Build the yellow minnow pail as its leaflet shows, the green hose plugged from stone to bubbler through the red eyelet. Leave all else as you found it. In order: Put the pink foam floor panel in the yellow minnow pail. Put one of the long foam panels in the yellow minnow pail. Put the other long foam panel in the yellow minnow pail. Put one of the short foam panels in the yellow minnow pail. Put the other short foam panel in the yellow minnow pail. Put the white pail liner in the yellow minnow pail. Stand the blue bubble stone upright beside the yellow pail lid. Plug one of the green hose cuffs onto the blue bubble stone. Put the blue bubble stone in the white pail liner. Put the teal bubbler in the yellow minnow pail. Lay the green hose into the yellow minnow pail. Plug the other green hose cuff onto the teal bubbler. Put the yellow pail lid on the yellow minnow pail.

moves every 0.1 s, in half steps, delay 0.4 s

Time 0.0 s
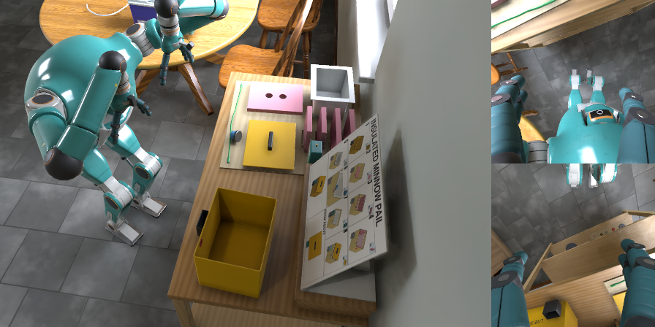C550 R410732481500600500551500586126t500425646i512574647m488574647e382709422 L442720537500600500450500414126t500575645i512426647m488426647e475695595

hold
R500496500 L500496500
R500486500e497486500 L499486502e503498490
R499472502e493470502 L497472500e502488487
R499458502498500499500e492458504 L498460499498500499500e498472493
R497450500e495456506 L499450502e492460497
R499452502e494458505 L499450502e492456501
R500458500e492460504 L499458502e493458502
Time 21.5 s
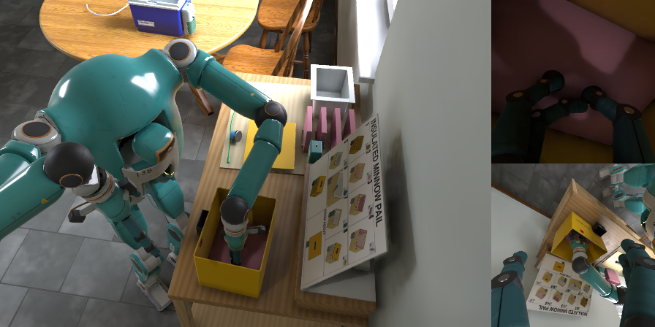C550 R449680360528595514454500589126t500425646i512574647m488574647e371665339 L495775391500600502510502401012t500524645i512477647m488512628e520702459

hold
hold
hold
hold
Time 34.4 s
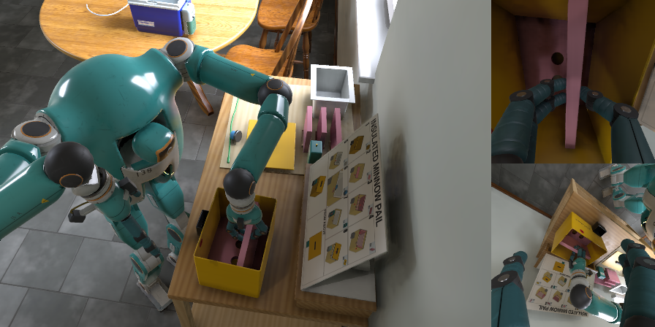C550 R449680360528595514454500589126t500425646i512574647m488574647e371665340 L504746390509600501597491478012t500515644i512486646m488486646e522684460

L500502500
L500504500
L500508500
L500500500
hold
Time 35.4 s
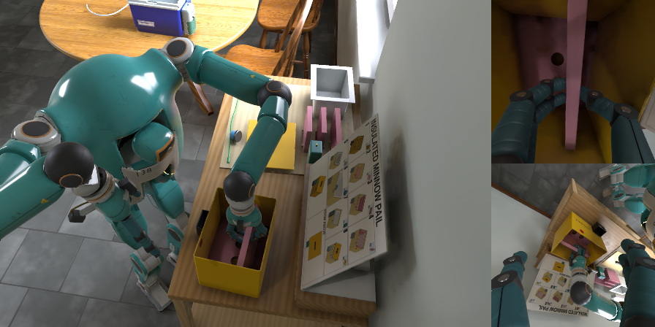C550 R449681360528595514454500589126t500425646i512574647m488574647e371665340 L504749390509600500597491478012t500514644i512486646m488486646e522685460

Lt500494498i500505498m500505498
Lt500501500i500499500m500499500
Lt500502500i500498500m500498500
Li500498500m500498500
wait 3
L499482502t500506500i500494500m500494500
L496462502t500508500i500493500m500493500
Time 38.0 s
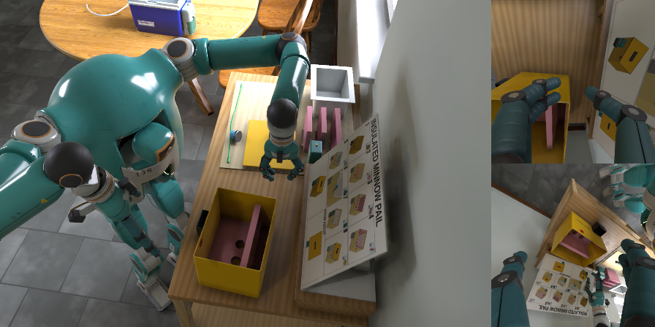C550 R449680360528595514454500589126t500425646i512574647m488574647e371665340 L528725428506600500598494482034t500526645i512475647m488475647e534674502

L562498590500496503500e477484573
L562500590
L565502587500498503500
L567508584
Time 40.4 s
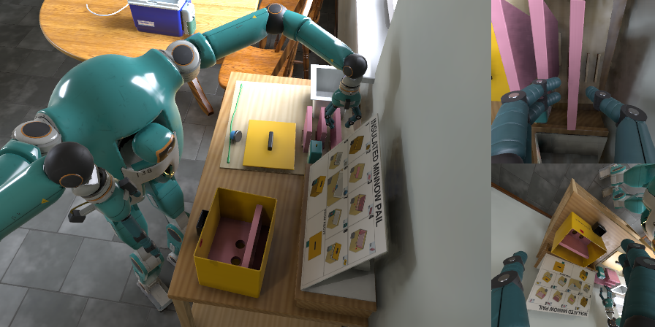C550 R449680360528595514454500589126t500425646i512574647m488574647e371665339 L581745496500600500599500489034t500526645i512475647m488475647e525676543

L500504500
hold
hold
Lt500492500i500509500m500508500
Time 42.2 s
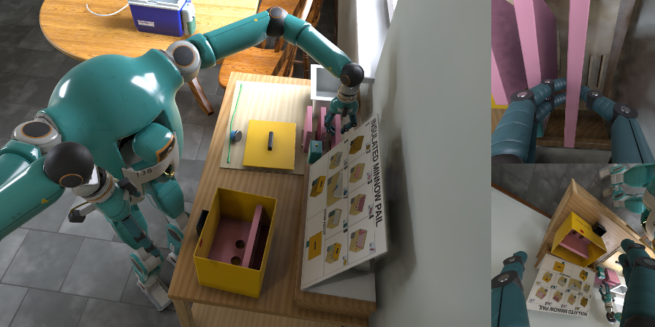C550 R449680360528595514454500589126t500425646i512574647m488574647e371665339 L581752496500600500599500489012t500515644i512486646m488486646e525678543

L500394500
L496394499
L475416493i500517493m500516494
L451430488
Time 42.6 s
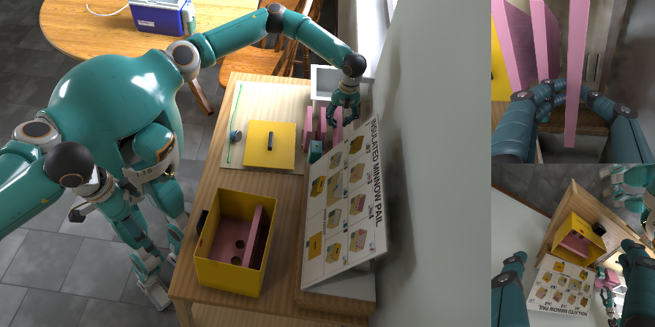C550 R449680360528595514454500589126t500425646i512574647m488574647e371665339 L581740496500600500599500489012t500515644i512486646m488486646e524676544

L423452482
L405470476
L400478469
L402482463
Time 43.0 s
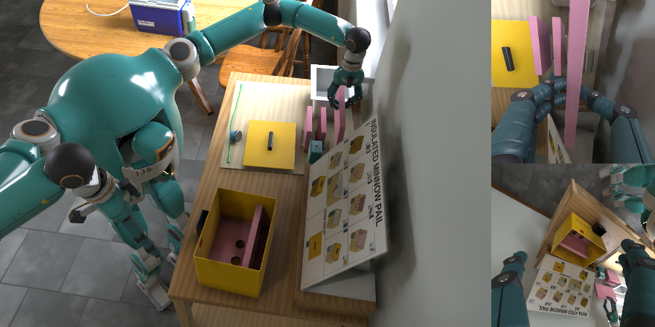C550 R449681360528595514454500589126t500425646i512574647m488574647e371665340 L578720495500600500599500489012t500515644i512486646m488486646e522669544

L408484453500504503500
L416484442500508503500
L425486430499510504500
L430486420501510506500
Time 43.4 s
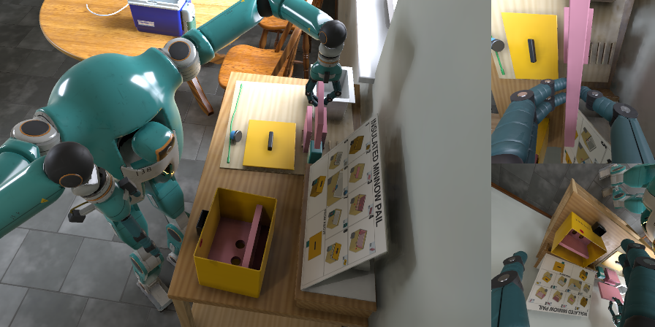C550 R449680360528595514454500589126t500425646i512574647m488574647e371664340 L558713489501600500599499489012t500515644i512486646m488486646e517665551

L439486411501512506500e542502429
L445486408500514503500
L446488406500514503500
L444482405500514503500
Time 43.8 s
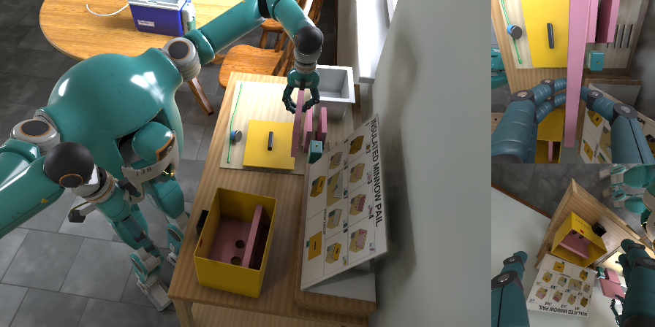C550 R449680360528595514454500589126t500425646i512574647m488574647e371664340 L540710476500600500599501483012t500515644i512486646m488486646e519664548

L441490405501512506500
L441492405499512504500
L444492405500514503500
L443492406500514503500
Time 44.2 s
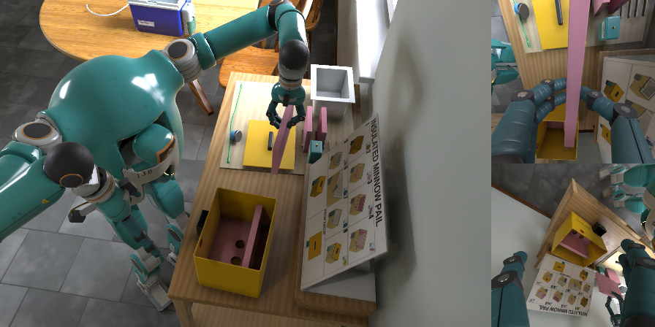C550 R449680360528595514454500589126t500425646i512574647m488574647e371665339 L529707459498600501597502475012t500515644i512486646m488486646e528665531

L443492406500514503500e490488397
L441490405500514503500e477470402
L441488405500514503500e469470401
L443490406500514503500t500481491i500516494m500515494
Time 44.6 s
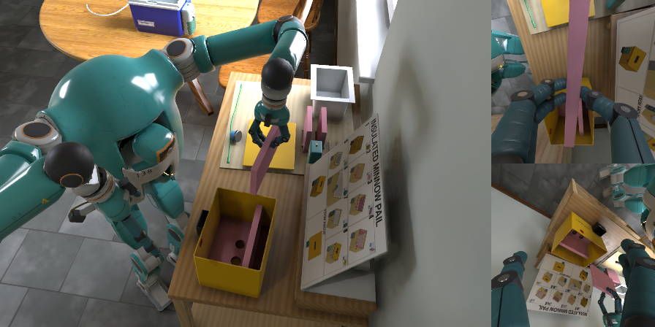C550 R449680360528595514454500589126t500425646i512574647m488574647e371665339 L515705435495600503593506464012t500515644i512486646m488486646e532665508

L444492405499514504500
L446490406499514504500
L454498422499510502500
L465508441500508500500
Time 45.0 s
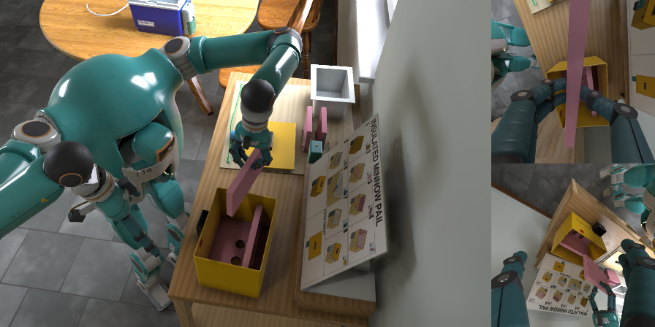C550 R449680360528595514454500589126t500425646i512574647m488574647e371665340 L503702415493600505589508455012t500515644i512486646m488486646e528661485

L480518460
L489524474
L497518488497500500500
hold
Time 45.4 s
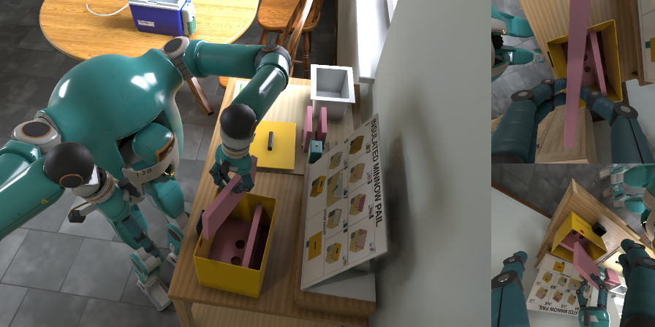C550 R449680360528595514454500589126t500425646i512574647m488574647e371665339 L492701397491599506584510447012t500515644i512486646m488486646e519660465

hold
hold
L503516502500498503500
L506532505502496504500
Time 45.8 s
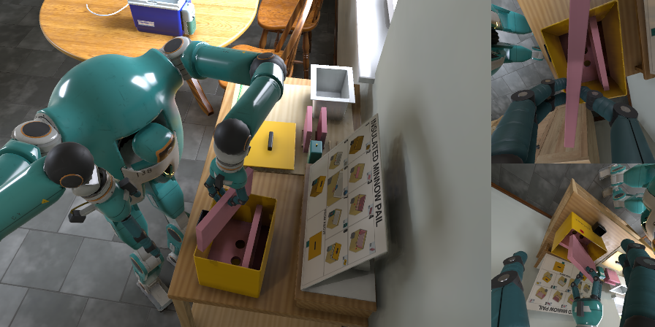C550 R449680360528595514454500589126t500425646i512574647m488574647e371665339 L490705392491599506583510446012t500515644i512486646m488486646e516662459

L506542505
L503546502500496500500
L500556503500488497500
L499566504499480494500
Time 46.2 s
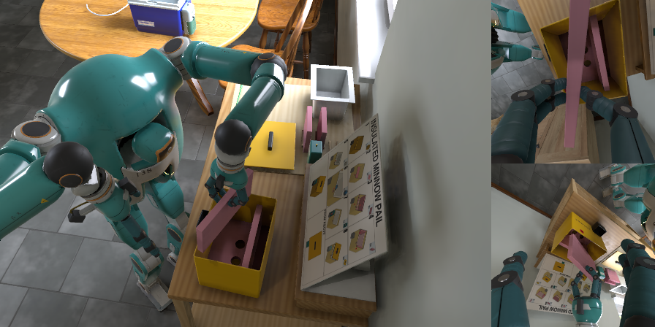C550 R449680360528595514454500589126t500425646i512574647m488574647e371665340 L490707392490599506584511447012t500515644i512486646m488486646e516663459

L499572504498478493500
L499574504496476492500
L499574504495474494500
L501572506496476495500
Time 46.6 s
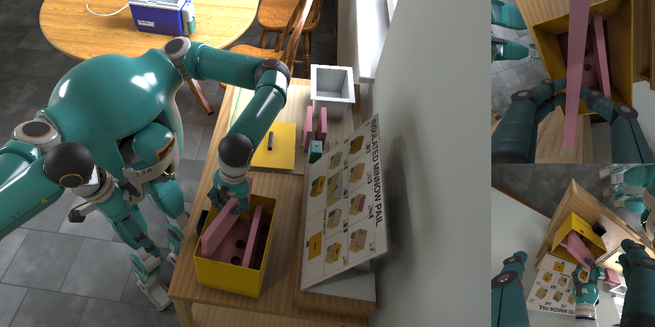C550 R449680360528595514454500589126t500425646i512574647m488574647e371665339 L491718393491599505587511452012t500515644i512486646m488486646e519668460

L502566504498478493500
L503554502497482490500
L509538502495490486500
L513524500495496484500t500482492i500515494m500514494
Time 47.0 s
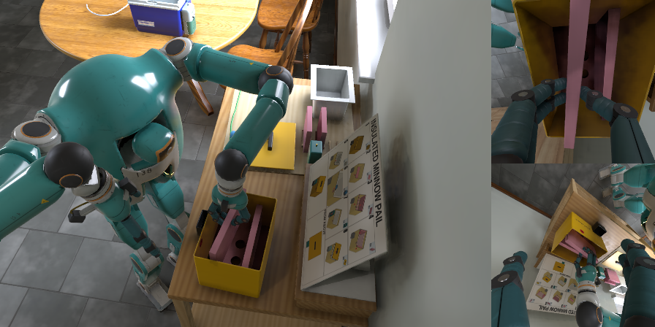C550 R449680360528595514454500589126t500425646i512574647m488574647e371665339 L491734393495600501595505469012t500515644i512486647m488486646e522674462

L514516498496500482500
L512512497496500482500
L515508496496500485500
L518504496497500488500
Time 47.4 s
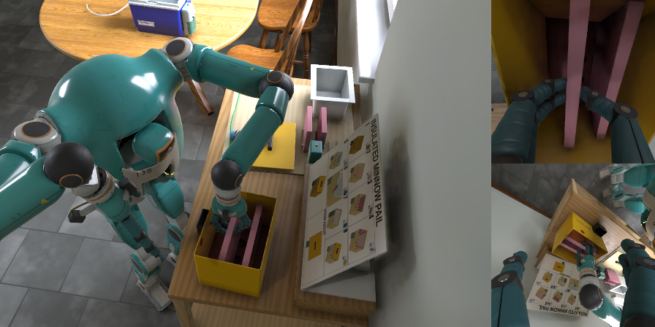C550 R449680360528595514454500589126t500425646i512574647m488574647e371665339 L493745394504600498598496479012t500515644i512486646m488486646e522679462

L519502495497500490500
L519502495497500490500
L518500496497500490500
L517502498497502490500
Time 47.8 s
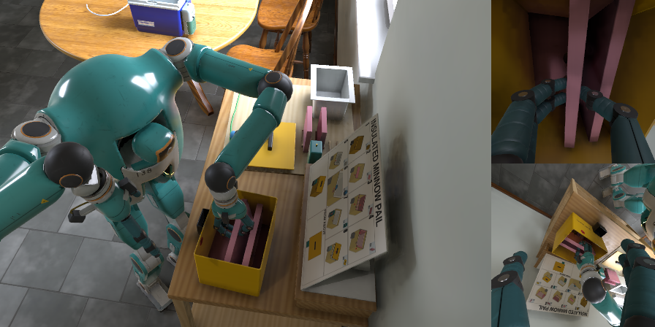C550 R449680360528595514454500589126t500425646i512574647m488574647e371665339 L496747393515599496597484480012t500515644i512486647m488486646e521678461

L515502496499500492500
L512502497
L507500498
L503500500500500503500
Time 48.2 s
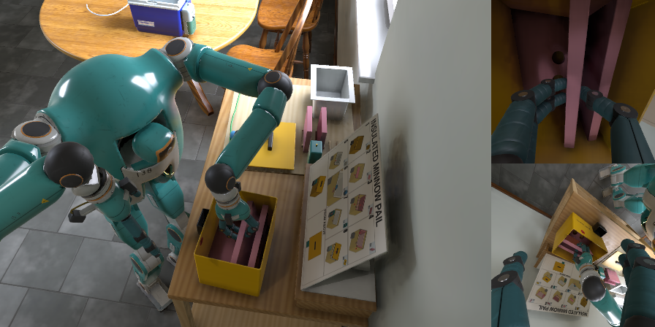C550 R449680360528595514454500589126t500425646i512574647m488574647e371665339 L500747392522597494595477480012t500515644i512486647m488486646e521677461

L493498502503500510500
L486496505505500516500
L481496505504500521500
L480496507505500524500
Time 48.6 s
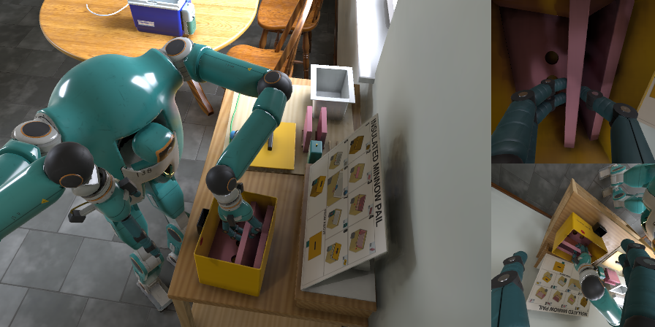C550 R449680360528595514454500589126t500425646i512574647m488574647e371665339 L502748391525597494595474480012t500515644i512486646m488486646e521677460

L478496506506500522500
L478496506506500522500
L478498506504500521500
L481498505504500518500
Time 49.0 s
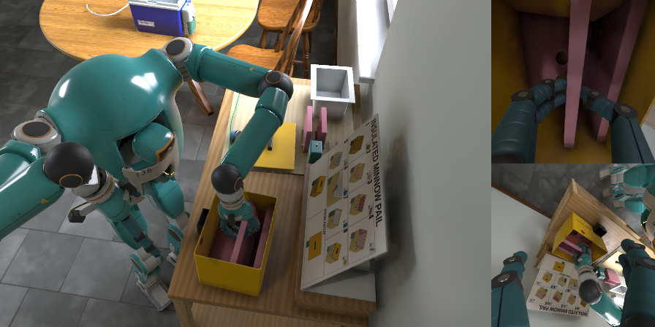C550 R449680360528595514454500589126t500425646i512574647m488574647e371665339 L499747392513599497597487479012t500515645i512486646m488486646e522678462

L482500504505500516500
L483502502504500515500
L489508502
L494512501500500503500
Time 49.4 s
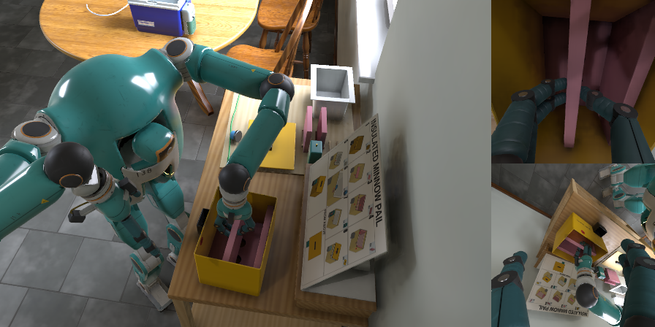C550 R449680360528595514454500589126t500425646i512574647m488574647e371665339 L494746394497600500598503479012t500515645i512486646m488486646e523681463

hold
hold
hold
L500502500
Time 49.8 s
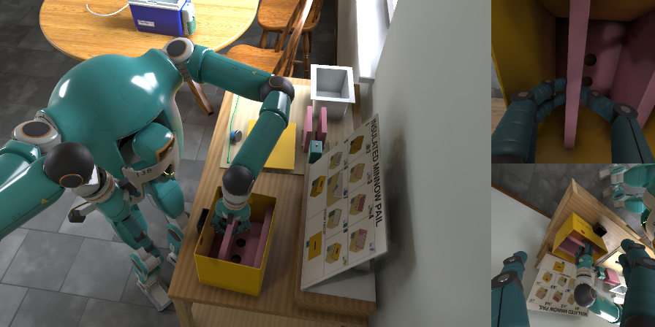C550 R449680360528595514454500589126t500425646i512574647m488574647e371665339 L491747394489599502597512479012t500515645i512486646m488486646e523683463

L500504500
L500508500
L500500500
hold
hold
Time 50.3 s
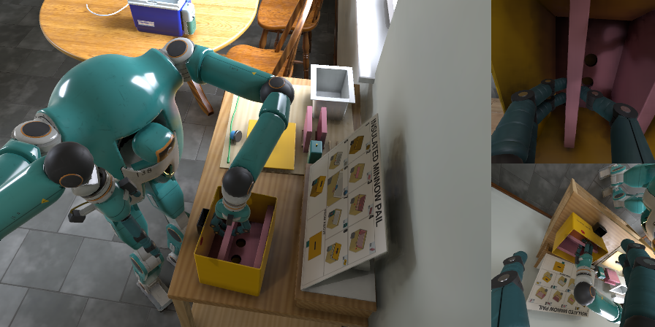C550 R449680360528595514454500589126t500425646i512574647m488574647e371665339 L491748394488599502597512479012t500515645i512486646m488486646e523684463

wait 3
Lt500485493i500513494m500512495
Lt500493497i500506498m500505498
Lt500501500i500499500m500499500
Lt500502500i500498500m500498500
Lt500503500i500497500m500497500
hold
Lt500502500i500498500m500498500
Lt500501500i500497500
Lt500501500m500499500
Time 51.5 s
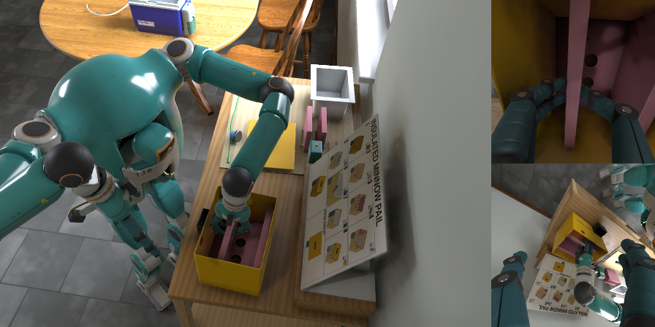C550 R449680360528595514454500589126t500425646i512574647m488574647e371665339 L491749394488599502597512479016t500517645i512484647m488484646e523684463

Lt500501501m500499501
hold
Lt500501501
Lt500501500m500499500
Lt500502500i500498500m500498500
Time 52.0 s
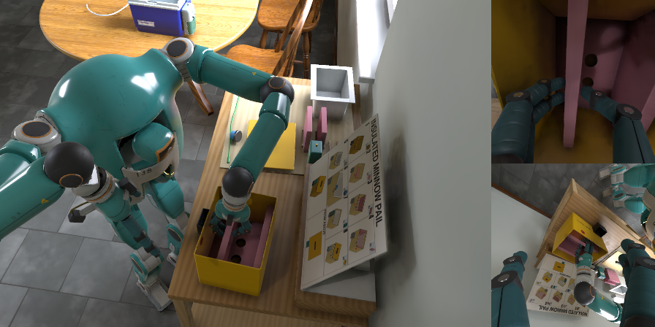C550 R449680360528595514454500589126t500425646i512574647m488574647e371665339 L491749394488599502597512479021t500519645i512481647m488482646e523684463

L503486500t500506500i500495500m500494500
L503470500i500495500
L504454498
L506444499
L509428502
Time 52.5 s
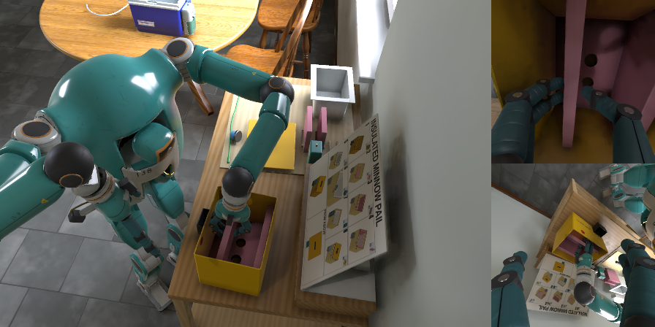C550 R449680360528595514454500589126t500425646i512574647m488574647e371665339 L491748394488599503597512479025t500521646i512480647m488480647e523684463

L514420508
L525438534
L538466562500498500500
L551488581500498497500
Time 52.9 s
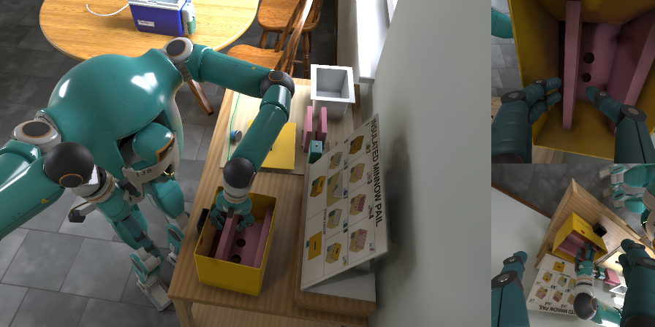C550 R449680360528595514454500589126t500425646i512574647m488574647e371665339 L492738394488599502597512479034t500526646i512475647m488475647e523679463

L554494588500498497500
L554498591500498497500
L555498590501498496500
L557498591
